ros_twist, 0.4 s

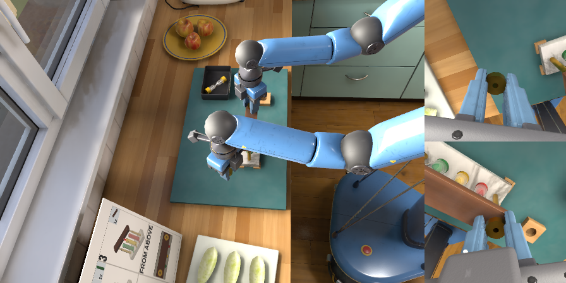R 617 19 140, 0 0 -100, 77 -64 0, 25. L 631 261 149, 0 0 -100, -38 -92 0, 23. Camera 457 695 1066, 23 -48 -85, -96 -26 -11

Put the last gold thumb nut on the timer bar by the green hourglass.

right_twist: {linear: {x: -0.001, y: 0.000, z: 0.000}, angular: {x: 0.00, y: -0.01, z: -1.69}}
right_gripper: {position: 0.000}
left_twist: {linear: {x: 0.000, y: 0.000, z: 0.000}, angular: {x: 0.00, y: 0.00, z: 0.00}}
left_gripper: {position: 0.000}
